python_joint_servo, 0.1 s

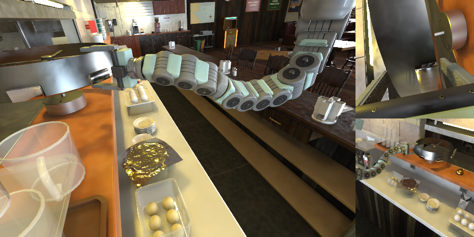R joints -30 19 21 16 -30 -17 -47, 944 -109 1578, 85 -53 1, 1 0 -100, 105. Torso joints 592. Base. Camera 855 525 1713, -25 -82 -51, -94 32 -6
arm.servo_j([-0.530, 0.334, 0.365, 0.281, -0.525, -0.303, -0.825])
arm.gripper.move(0.105)
torso.move(0.592)
base.move(0.000, 0.000, 0.000)

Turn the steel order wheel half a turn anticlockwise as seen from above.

arm.servo_j([-0.516, 0.404, 0.250, 0.197, -0.954, -0.295, -0.618])
torso.move(0.590)
